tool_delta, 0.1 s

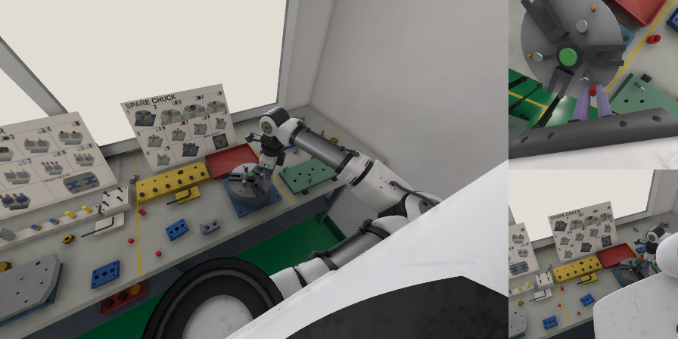R 55 484 401, 0 100 0, 36 0 93, 13. Base. Head -26 49. Camera 1442, 0 75 66, 100 0 0

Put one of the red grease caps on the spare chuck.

R500500504500500500488 B500500500
